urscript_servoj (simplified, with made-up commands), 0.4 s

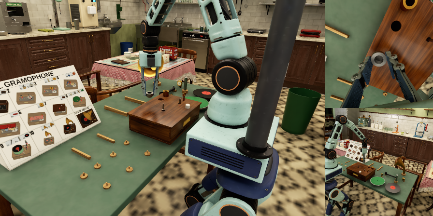R joints 7 21 -15 115 8 45 22, 435 -140 165, 0 1 -100, -75 -66 -1, 36. Torso joints 354. Base. Camera -114 664 530, 46 -78 -42, -85 -52 3
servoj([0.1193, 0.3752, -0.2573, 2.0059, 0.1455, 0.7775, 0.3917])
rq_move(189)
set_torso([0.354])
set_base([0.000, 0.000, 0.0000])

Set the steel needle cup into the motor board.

servoj([0.2657, 0.4651, -0.2982, 1.9377, 0.1878, 0.7682, 0.2980])
rq_move(203)
